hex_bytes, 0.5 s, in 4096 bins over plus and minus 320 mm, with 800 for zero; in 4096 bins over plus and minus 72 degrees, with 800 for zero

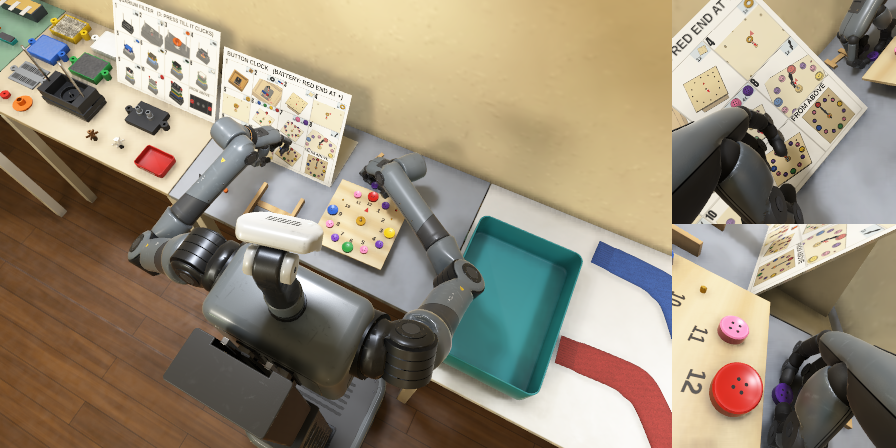R 78 1284 774, 0 100 -1, -67 1 74, 8, tips 17 28 107, 25 62 108, 6 44 72, -13 40 64. L -223 1174 812, 0 100 0, -70 0 -72, 18, tips 17 -23 108, 26 -70 109, 6 -44 75, -13 -40 66. Base. Camera 1283, -3 89 45, 100 4 0

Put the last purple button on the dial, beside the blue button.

800800800800800800FFF7FB8087FF8007F87FB8008007E97FF8007E7800800800800800800D0F800800800800800800800800800800800800800800800
